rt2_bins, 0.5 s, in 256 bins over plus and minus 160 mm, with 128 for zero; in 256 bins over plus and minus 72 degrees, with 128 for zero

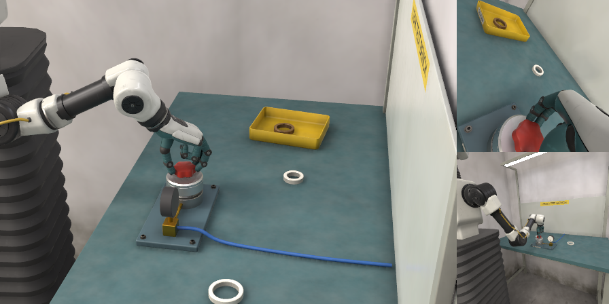R 535 -268 950, 0 0 -100, 91 42 0, 41, tips 14 19 124, 24 76 125, 6 76 125, -9 41 58, -21 41 52. Base. Camera 697 -1535 1679, -5 88 -48, 100 5 0

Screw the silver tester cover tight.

0 129 129 128 128 127 29 186 128 126 129 129 130 129 127 129 128 127 129 127 128 128 128 128 128 128
